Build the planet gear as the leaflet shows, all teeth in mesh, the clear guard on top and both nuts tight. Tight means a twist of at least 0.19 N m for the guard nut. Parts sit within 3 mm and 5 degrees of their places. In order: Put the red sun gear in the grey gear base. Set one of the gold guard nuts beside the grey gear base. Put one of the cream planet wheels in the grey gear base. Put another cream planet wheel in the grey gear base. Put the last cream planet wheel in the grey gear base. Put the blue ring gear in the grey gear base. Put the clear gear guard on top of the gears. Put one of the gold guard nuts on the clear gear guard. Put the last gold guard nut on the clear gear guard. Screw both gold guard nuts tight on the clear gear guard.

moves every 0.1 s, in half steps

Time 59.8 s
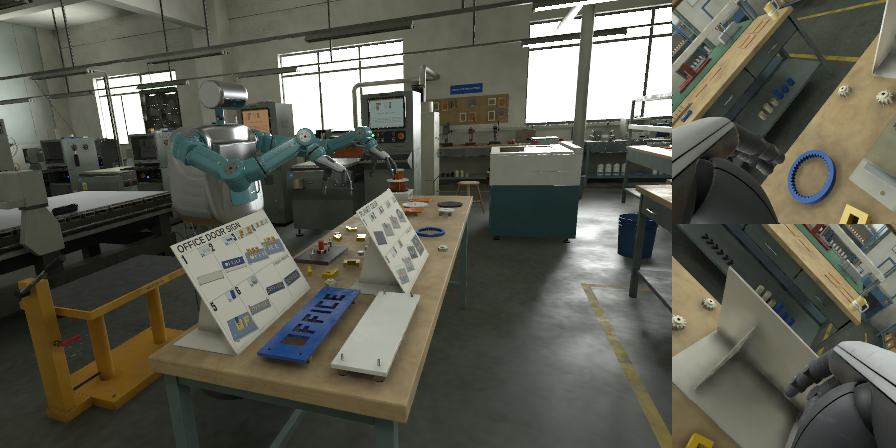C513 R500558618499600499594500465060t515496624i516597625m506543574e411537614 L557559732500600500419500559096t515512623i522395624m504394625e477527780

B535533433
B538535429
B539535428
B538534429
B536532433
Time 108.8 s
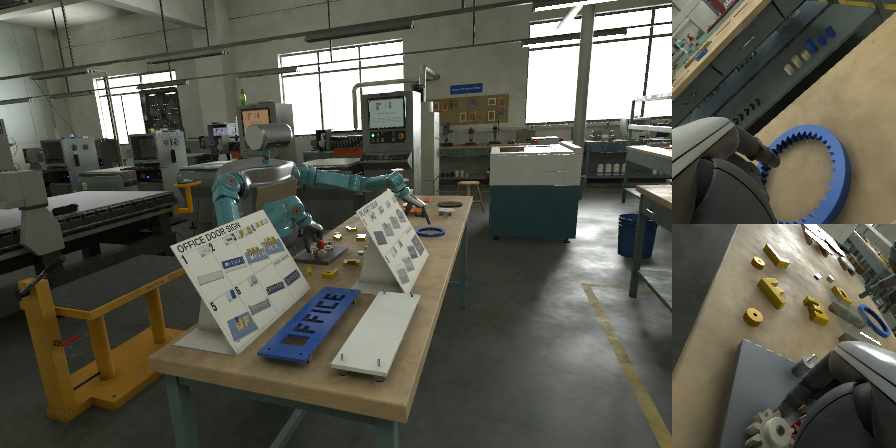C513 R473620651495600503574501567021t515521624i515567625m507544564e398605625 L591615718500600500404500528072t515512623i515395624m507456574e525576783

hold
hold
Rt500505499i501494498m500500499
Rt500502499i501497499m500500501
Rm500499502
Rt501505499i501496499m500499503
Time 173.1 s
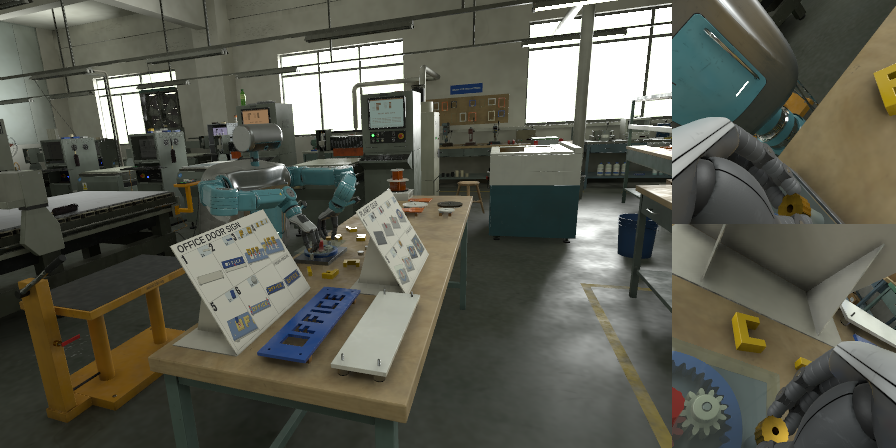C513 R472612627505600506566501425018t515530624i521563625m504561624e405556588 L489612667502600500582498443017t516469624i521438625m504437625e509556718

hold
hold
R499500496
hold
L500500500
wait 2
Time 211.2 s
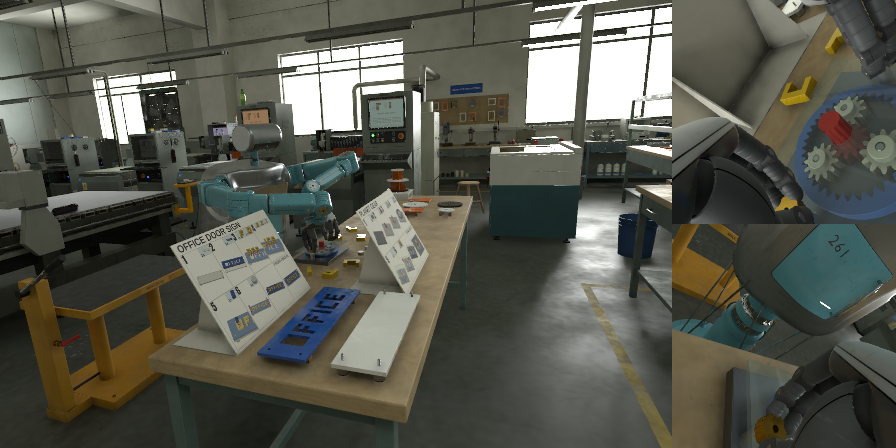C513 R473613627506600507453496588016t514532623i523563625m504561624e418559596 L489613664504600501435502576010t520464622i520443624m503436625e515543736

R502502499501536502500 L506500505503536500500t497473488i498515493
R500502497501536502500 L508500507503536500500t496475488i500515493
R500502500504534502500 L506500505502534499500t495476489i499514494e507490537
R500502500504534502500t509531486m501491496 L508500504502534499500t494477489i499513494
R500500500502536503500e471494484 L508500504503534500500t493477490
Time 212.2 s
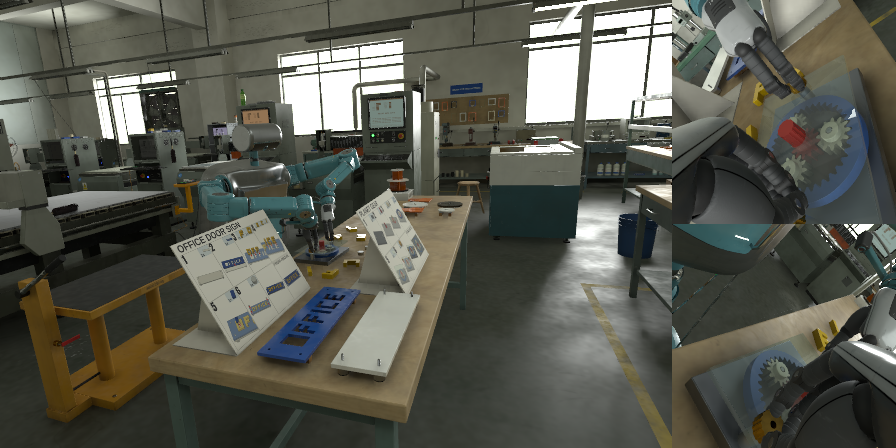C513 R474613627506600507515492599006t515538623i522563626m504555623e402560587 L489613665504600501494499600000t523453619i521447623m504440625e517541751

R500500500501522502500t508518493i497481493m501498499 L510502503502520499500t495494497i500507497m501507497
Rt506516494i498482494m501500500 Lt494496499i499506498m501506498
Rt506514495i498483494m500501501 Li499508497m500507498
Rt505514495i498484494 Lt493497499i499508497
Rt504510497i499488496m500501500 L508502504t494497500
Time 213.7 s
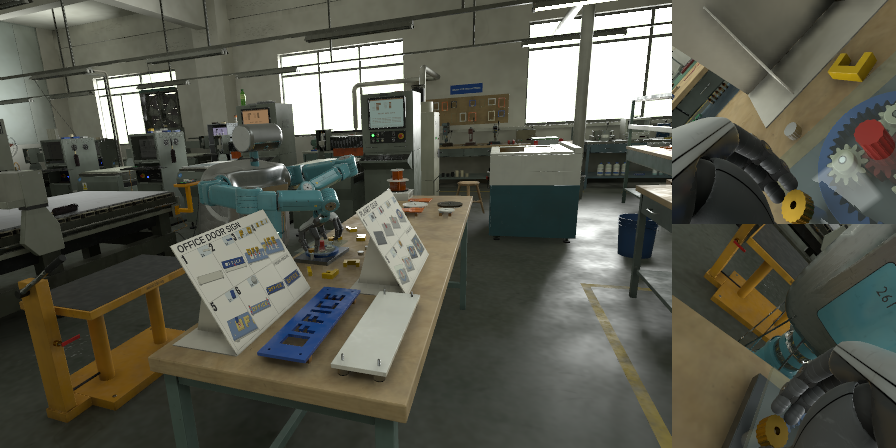C513 R473612627507599508419501559033t515525624i521571625m504573625e424558600 L491612666504600501408504539032t514477624i521430625m504431625e513546728

Ri500498500m500498500 L500500500
Rm500496500 Lt501499500
Rt500502500i500496500m500498500 Lt501497500i500503500m500503500
R500502500t500508500i500491500m500494500 L499502498t500491500i500508500m500508500
R500502500499500498500t500510500i500489500m500489500 L500504497t501496500i500503500m500501500
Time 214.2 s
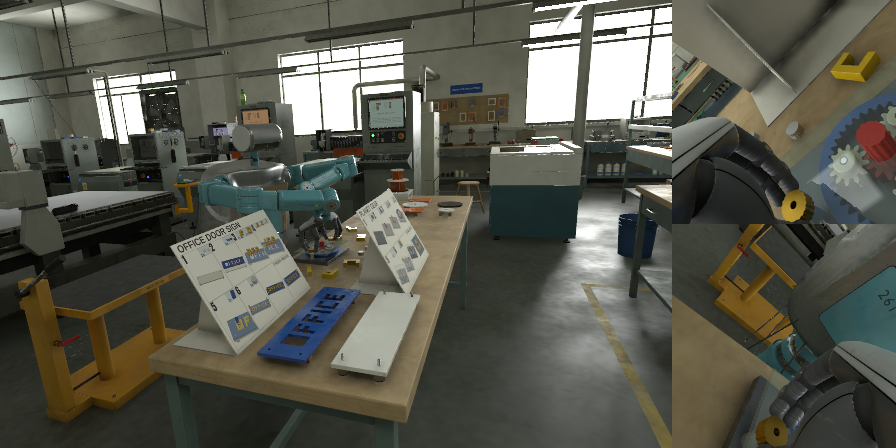C513 R472612628506600507418500558023t515529624i521566626m504567625e424558601 L491612666505600501408504538022t515471625i521433626m504436625e512546728

R502502499499502498500t501507498i500494498m500496499 L500504497502502499500t501486496i500508497m500503498
R502504499499504498500t502519493i500487495m500495497 L500504500502504499500t503475490i499516494m500506497
R500504497500508500500t504532486i499479491m500492495 L500504500500508500500t504467485i499523491m500510496
R500502497500510500500t504534485i499477491m500490496 L502502499500510500500
R502502499501516502500t505534484i499477490m501490496 L502502499501514502500t504468485i499525490m501510496
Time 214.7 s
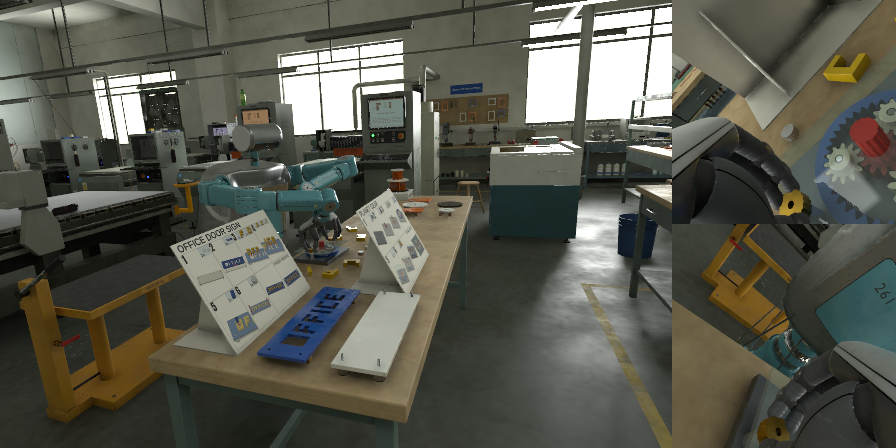C513 R472613627506600507422501563016t514532623i522562624m503563624e423558600 L491613666505600501410504544016t515467623i522435625m504437624e513546728

R502502499501518502500i498477490m501489496 L503502500501518502500
R501500502502512499500i497480491 L503502500500514500500
Rm501487495 Le500492503
hold
hold
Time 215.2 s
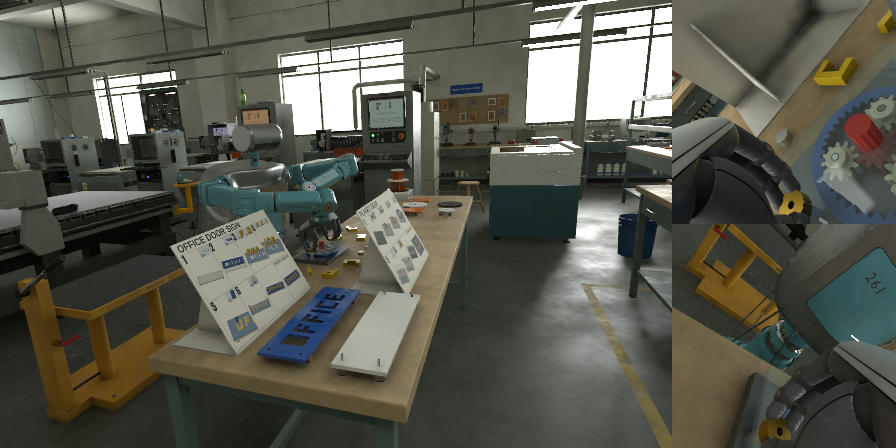C513 R472613627507600507427500568015t513533623i523561624m503564625e422559599 L491613666505600501414503551015t515467623i522436625m504438624e513545731

R503502500501512502500t508533485 L502502499500510500500
R503502500501522502500 L502502499502522499500
R501502502501528502500 L502502499503528500500
R501502502501528502500t510532485 L502502499501526502500
R501500502503520500500 L502500499500520500500
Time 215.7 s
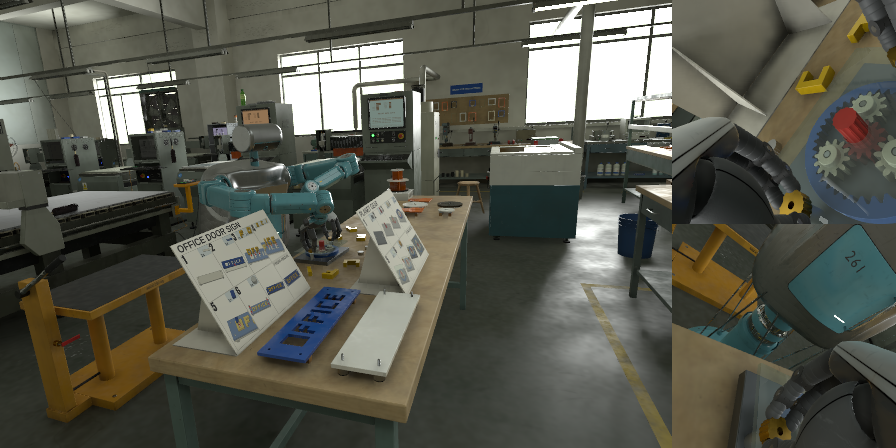C513 R472613627506600506441498581015t512533623i523561624m504564625e419560596 L491613666505600501425503566016t515467623i522436625m504438624e515545735

R503500500503514500500 L502502499500514500500
R500500500500498500500 L500500500500498500500
hold
hold
hold
Rt510532485i497480492
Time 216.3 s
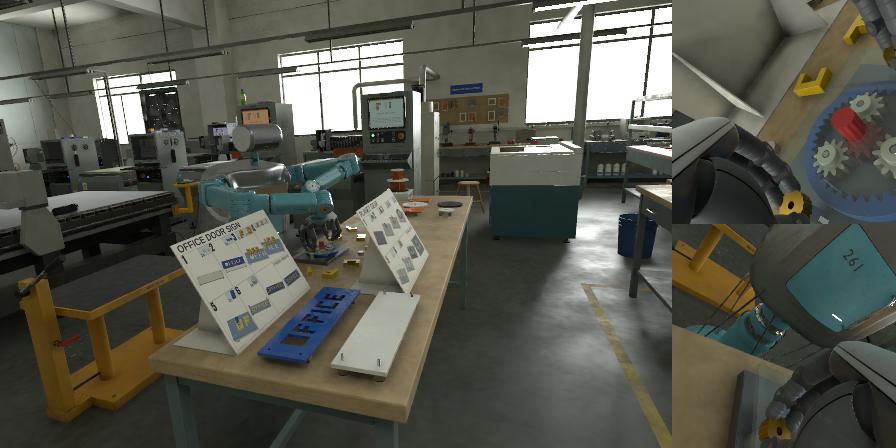C513 R472613627506600507441498581015t513533623i523561624m503564625e418560596 L491613666505600501425503567016t515467623i522436625m504437624e515545736

L502500499500502500500t504471487i498521492
L502502499500514500500t503478492i498516495m500507498
L502502499501526502500t503476490i498517494m500507497
Rt510531486 L502502499503534500500t503472488i498520492m500508496
L502502499503536500500t503469486i498523491m501509496
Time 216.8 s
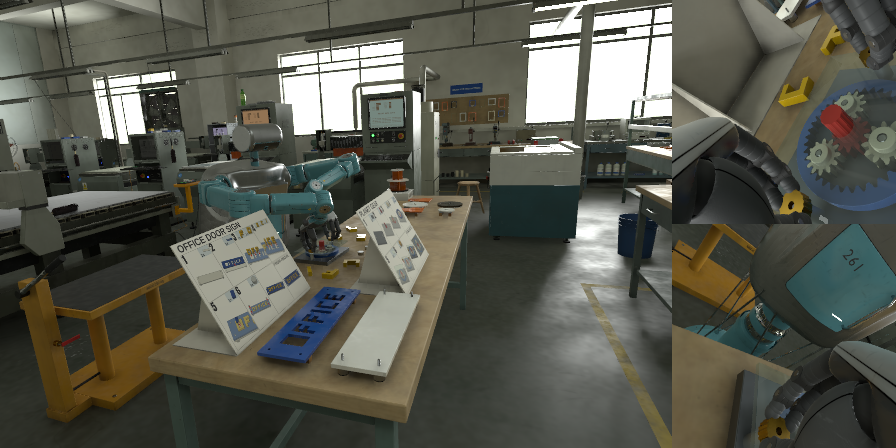C513 R472613627506600507441498581015t514533623i524561624m504564625e418560596 L491613666505600502440502580015t516468623i521436625m503438624e516545741

L502500499501536502500t503467484i499524490m501510496e506492535
Rt510530486i496481492m501488495 L502500499501536502500m501509496
Rt510530486 L502500499503536500500
L500500497503536500500
Ri498481492 L500500497500536500500
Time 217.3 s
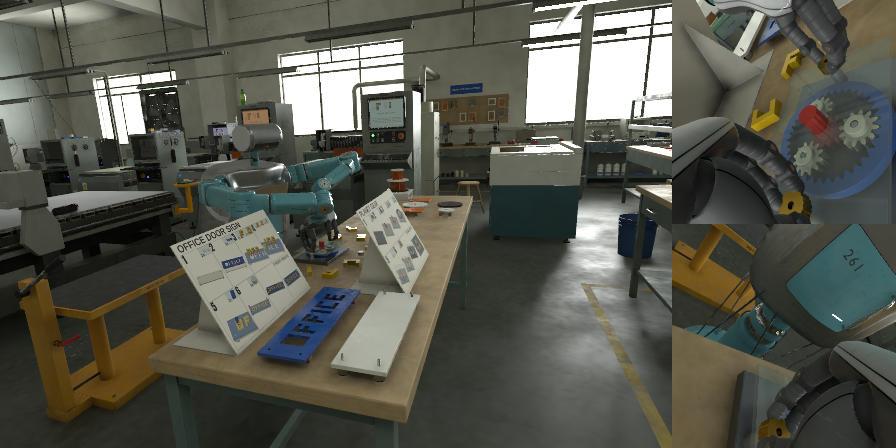C513 R472613627506600507441498581015t516533623i522562625m503563625e418560596 L491613666505600502468500595014t515467623i526439624m503438624e517544748

L500500497500536500500i494520492m501510496
L500500497503536500500t504468485i494519492
L502500496503536500500e498484511
L503502498501536502500t503469486
L500502497501536502500
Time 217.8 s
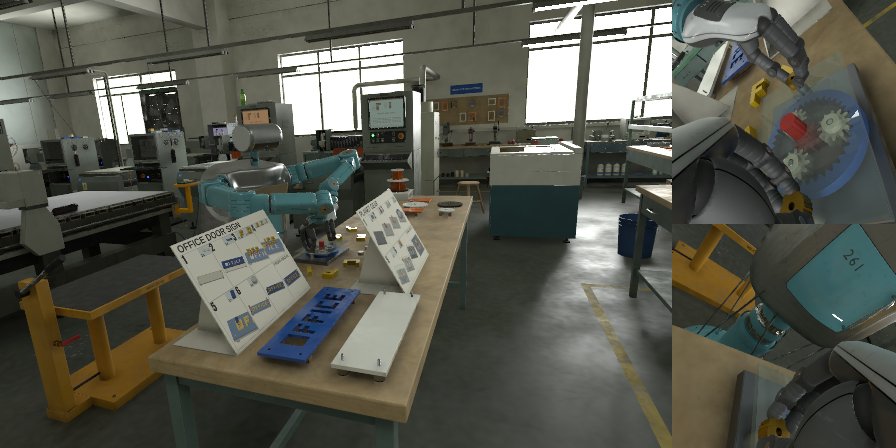C513 R472613627506600507441498581015t516533623i522562625m503563625e418560596 L491613666505600501497499600015t518468624i521437625m503439624e517541753

L499502498503536500500t499470486i499520492m502508496
L499500498503534500500
L499500498501522502500
R500500500500500500500 L499500498500488500500t496471487m502507497
hold
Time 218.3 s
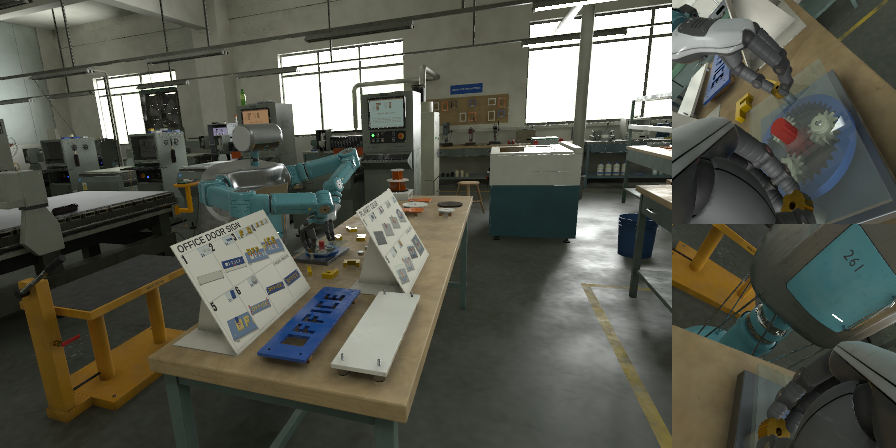C513 R472613627506600507441498581015t516533623i522562625m503563625e418560596 L491613666505600502510498599015t519468624i521436625m503439624e517540753

hold
Lt496471487
hold
R499500498500506500500t507533484i498478491m502487494 L499500498500508500500t496468485i499522491m502509496
R500502500501518502500 L502500499500518500500
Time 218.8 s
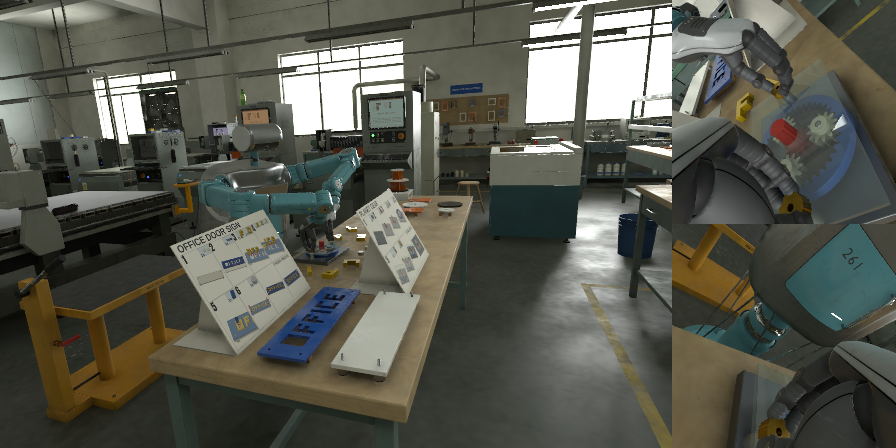C513 R472613627506600506443498582016t516533623i521562625m504564625e418560596 L491613666505600501513498599016t517468624i520437625m504438624e517540753

R500502500501520502500 L504500499500518500500
R500502500 L503500498500510500500
Lt496467485m500511495
hold
hold
L504502499502512499500
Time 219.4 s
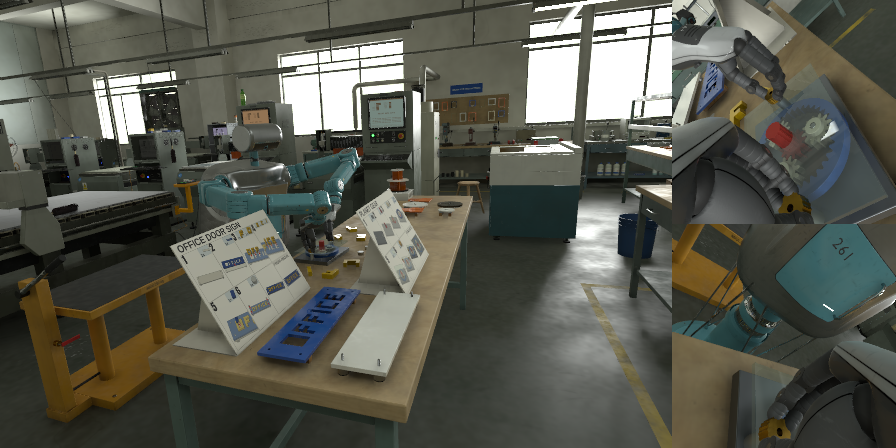C513 R472613627506600506449498586016t515533623i521562625m504564625e417560595 L490613666505600501519498598015t518468624i519437625m504438624e517540753

L504502499502522499500t495467484
L504502499500518500500
hold
Lt494468484m501511494
hold
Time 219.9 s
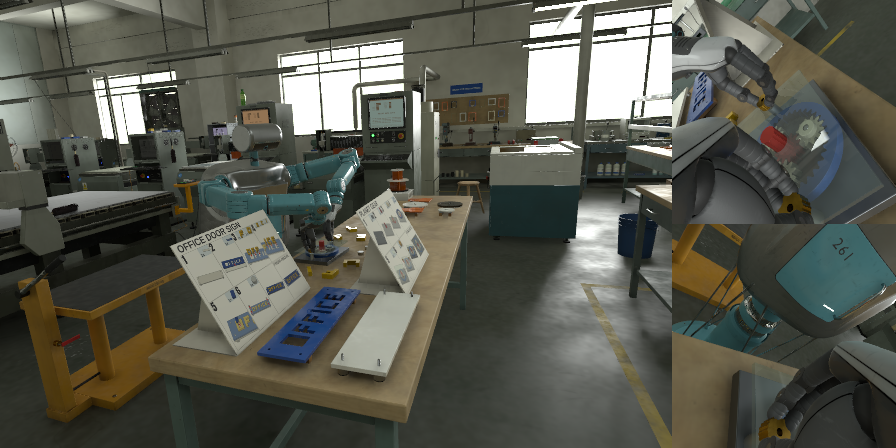C513 R472613627506600506449498586016t515533623i521562625m504564625e417560595 L490613666505600501529498596015t518468624i519437625m504438624e517541753

R500502500500504500500 L503502498502504499500
R500502500501510502500 L503502498502514499500t493468485m501511495
R500502500501514502500 L504502499502522499500
L504502499500518500500
Rt510534483 Lt492468484
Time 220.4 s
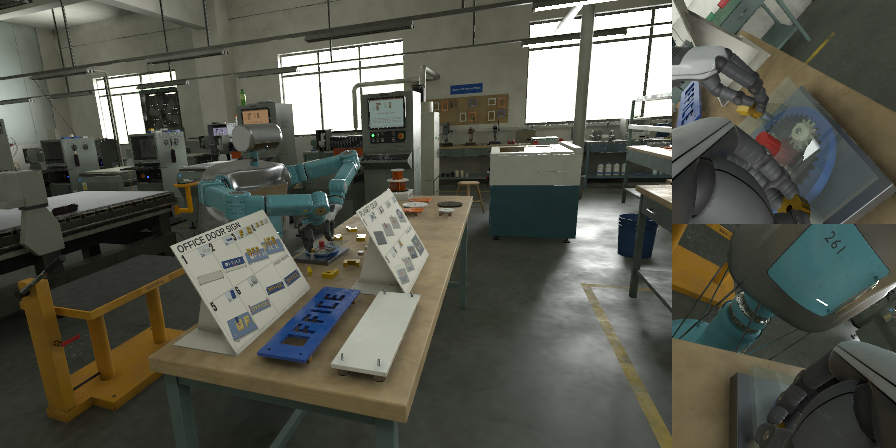C513 R471613627505600507454497589000t525544620i520556623m505562624e415561594 L490613666505600501539497592011t515465623i519440624m504438624e517542753

Rt498527486i500480491m500487495 Lt494469485i501519492m501514494
R506500495t495514493i500486494
Rt494507497i501488495m500493498 Li500518493m501516493
Rt494502500i502492497 Lt508468485i498518492m500514495
R506496495t493498502i502495498m500498499 L505502496502500499500t505484494i499506497m500508497
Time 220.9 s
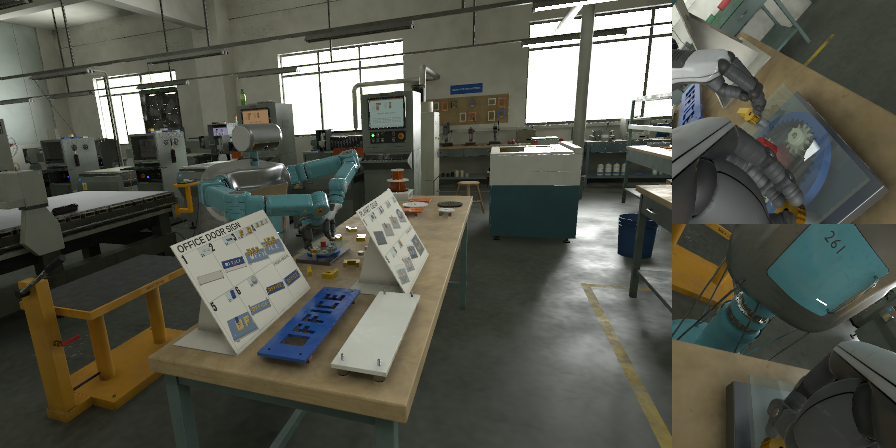C513 R471613627505600507454497589000t526559614i519546620m505554622e415561594 L490612667505600501539497592004t505459620i521447623m503435627e517542754

R506490495t491483508i501508503m499508502 L508510494502496499500t505505502i500495501m501502499
R506484495t489468510i501522505m499515503 L510510493500484500500t506506502i501495501m501501498
R505478496t488463510i501529506m500520503 L509512496498464501500t505506502i500494502m501500499
R503474498t489462510m500516502 L509512499498450501500t504506501i500496500m500499499e496482498
R500470497t492478503i501515501 L508514501498446501500t503506502i500495501m500498500e497494492
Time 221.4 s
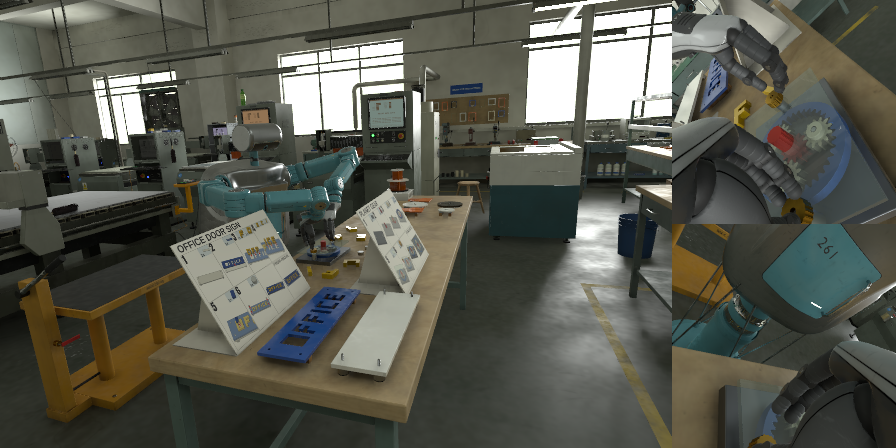C513 R472608627506600506454497589033t518525624i520572625m504574625e415559594 L491611665505600501518498598011t509463621i522441624m504434625e516538753

R498464497i501505500m500503500 L504512502498456501500t504513503i500491501m500494500e500504493
R493456498500502500500 Lt506516504i499489502m500495500
R476452495500514500500 Lt508518504i499489501m500498500
R451452491500536500500e422474461 Lt509519504i499497501m500501500
R433454482502552499500e390472454 L500502500500498500500t502504501i500502500
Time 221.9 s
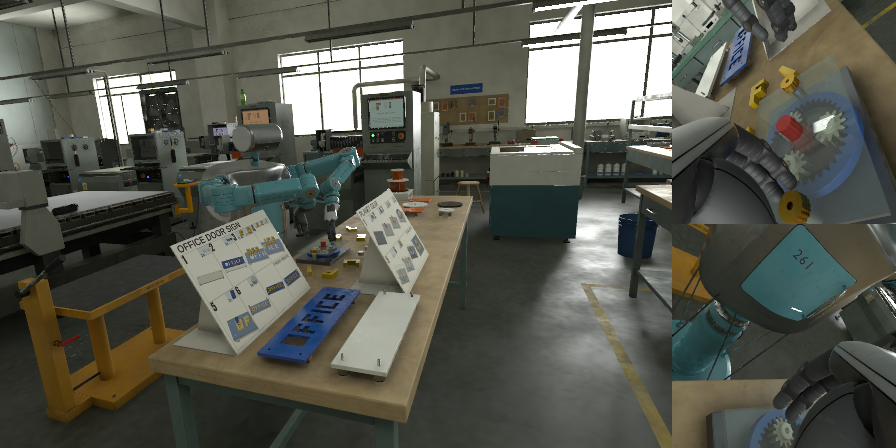C513 R467597625507600505466497594045t515517624i521577625m504577625e407553589 L492613665504600501499499600036t517480625i521429625m504430625e516539752

R426456470502558499500 Lt499497500
R434456457501558502500 L500502500t497494499i500502500
R450458445501556502500
R465464442501550502500 Lt499498500
R475472449500538500500 Li500501500
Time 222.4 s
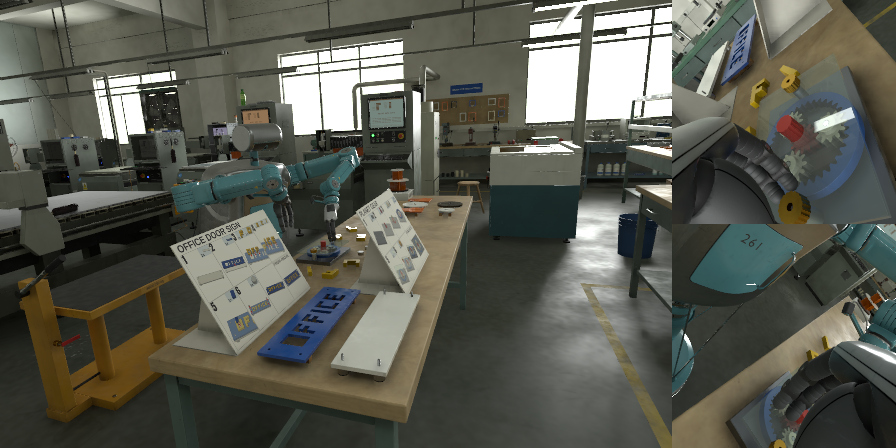C513 R451585612509600501520497598045t515517624i521577625m504577625e378549582 L492613665504600502498499600031t515476624i521430625m504431625e516539752

R485484466500524500500
R495494486
Li500501500
R500500500
hold
L502502499t500494500i500506500m500505500
L505504496t500489500i500511500m500510500
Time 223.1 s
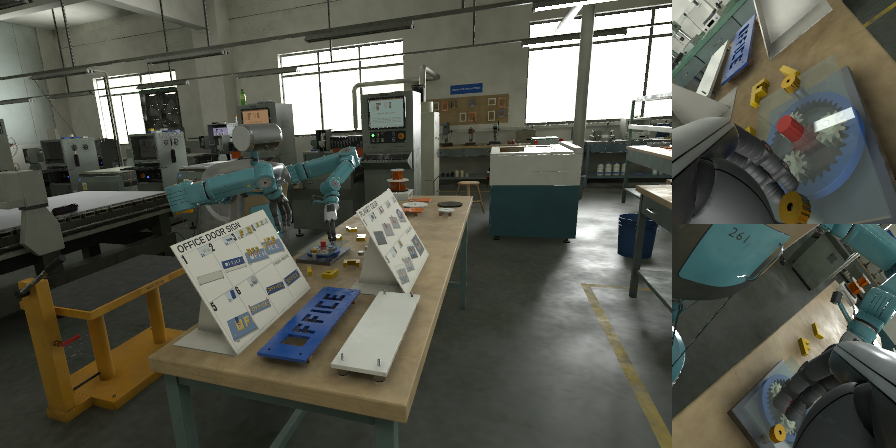C513 R449583609509600501527497596045t515517624i521577625m504577625e373549582 L492613665504600502498499600030t515476625i521431625m504431625e516539752

Lt501490498i500506498m500503499
L503506500t502480493i499513495m500505497
L503506500500502500500t504467485i499520491m500508496
L503504500500504500500t504466484i499522491m500509496
L502504499500506500500t504466484i498524491m500509497
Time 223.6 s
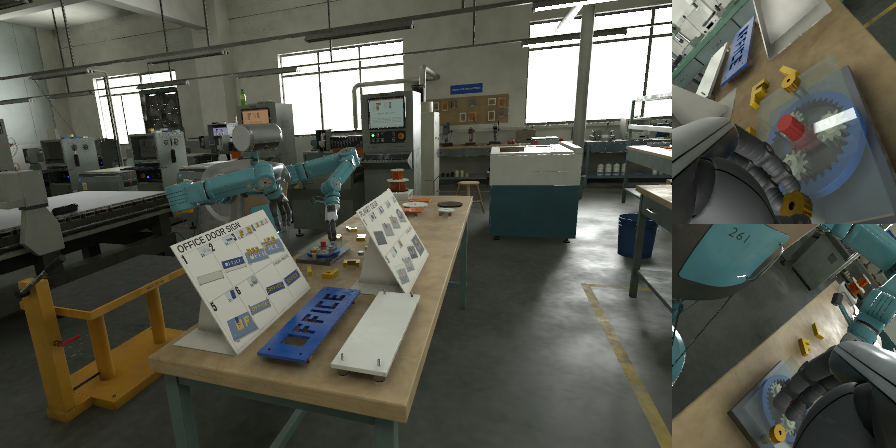C513 R449583609509600500527497596045t515517624i521577625m504577625e373549582 L492613665504600501499499600016t516468624i522436625m504439624e516539752

L502504499502508499500i498524490
L502504499502508499500
Lt503466484
hold
Lt503468485i494519492
hold
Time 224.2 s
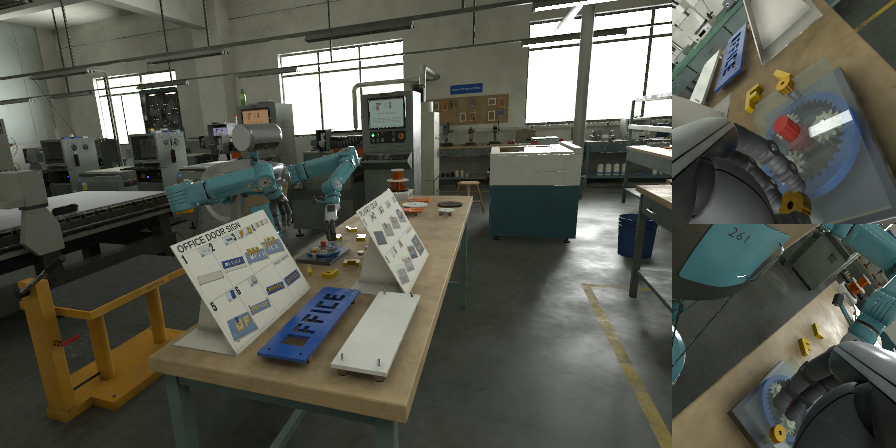C513 R449583609509600500527497596045t515517624i521577625m504577625e373549582 L492613665505600501504498600013t516467624i526439624m503439624e516539752

L503504498500508500500
L504504499503520500500t504467484i495520491m502509496
L504504499503522500500
L503504498
L502504499500504500500i494522491
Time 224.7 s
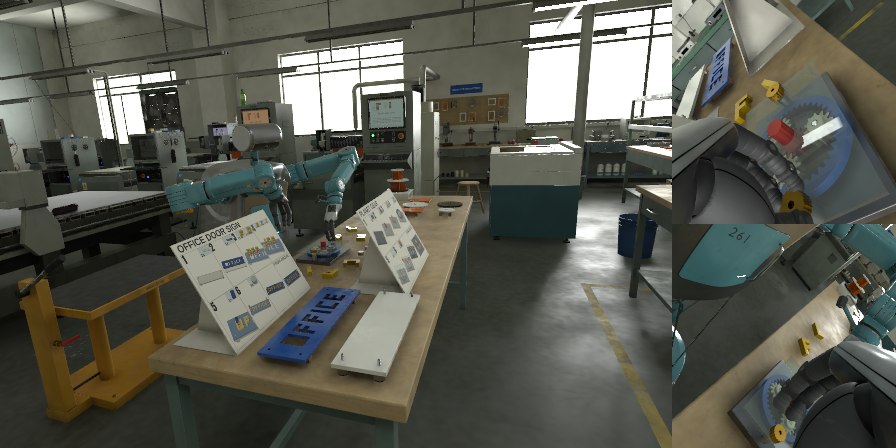C513 R449583609509600501527497596045t515517624i521577625m504577625e373549582 L492613665505600502515498599013t518467623i526438624m504439624e516538752

hold
hold
L508504497502510499500i500523491m501512495
L509504499502518499500
L509504499500514500500
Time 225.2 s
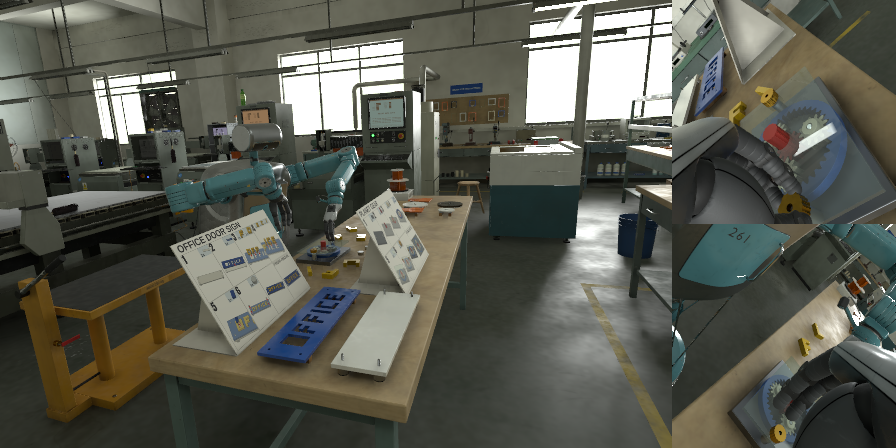C513 R449583609509600500527497596045t515517624i521577625m504577625e373549582 L492613665504600501523498597014t517467624i524439624m504437625e516538752

hold
hold
hold
L503504498502512499500
L502504499502522499500
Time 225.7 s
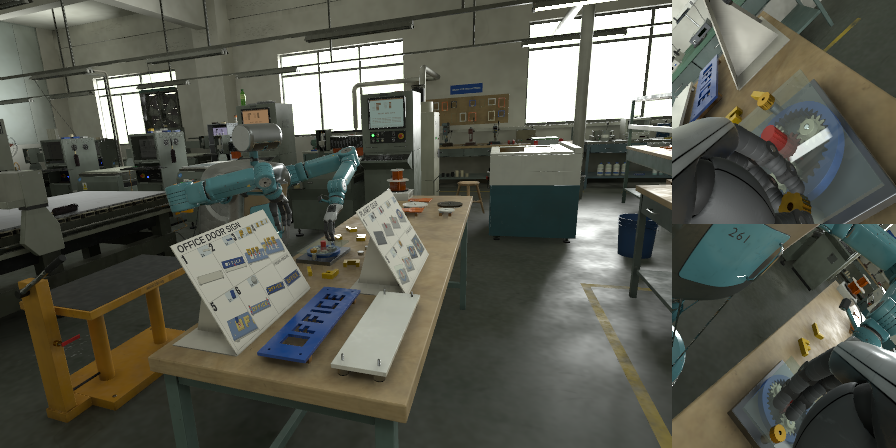C513 R449583609509600500527497596045t515517624i521577625m504577625e373549582 L492613665504600501528498596014t518467623i525439624m504438624e516539752

L502502499502516499500t500467484
hold
L502504499500502500500
hold
hold
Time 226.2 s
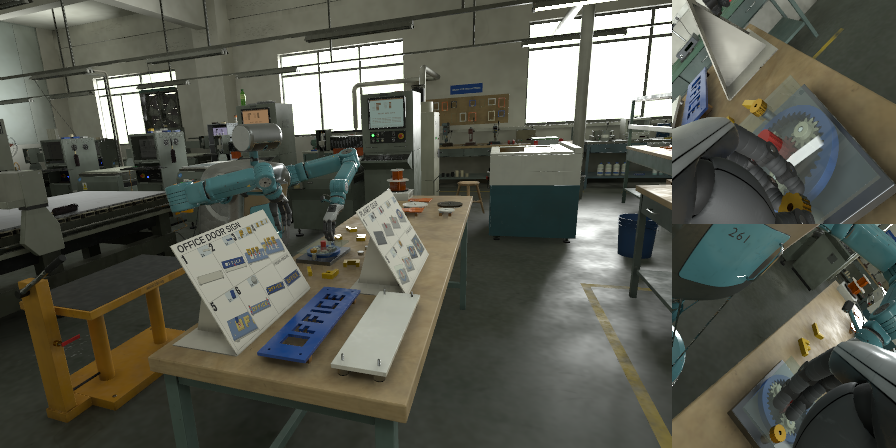C513 R449583609509600500527497596045t515517624i521577625m504577625e373549582 L492613665504600501535498594014t519467623i525440624m503438624e517540752

L503504500502512499500
L503504500502522499500t498467484m502512495
hold
L504504499500506500500
hold
